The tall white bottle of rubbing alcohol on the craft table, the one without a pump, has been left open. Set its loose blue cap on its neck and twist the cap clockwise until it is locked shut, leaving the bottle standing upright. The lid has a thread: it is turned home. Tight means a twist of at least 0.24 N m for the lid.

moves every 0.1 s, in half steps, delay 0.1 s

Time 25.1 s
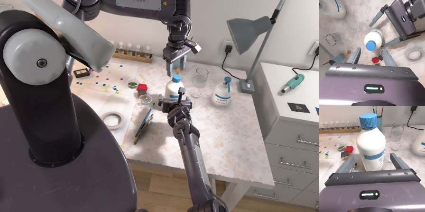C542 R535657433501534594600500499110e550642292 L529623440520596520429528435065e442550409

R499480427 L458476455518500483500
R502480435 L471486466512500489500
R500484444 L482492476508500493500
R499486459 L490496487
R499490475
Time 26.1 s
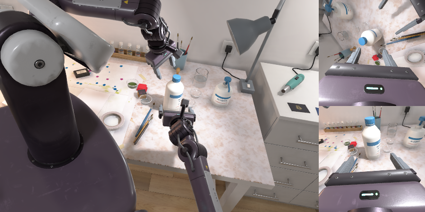C542 R535652415501534594600500499110e556645277 L522620432529591530433542439065e428554410

hold
hold
hold
hold
hold
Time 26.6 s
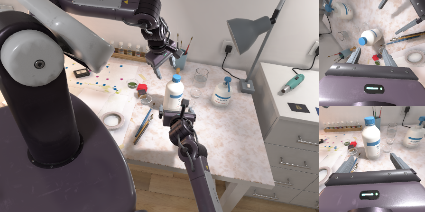C542 R535652415501534594600500499110e556645277 L522620432529591530433542439065e428554410

done
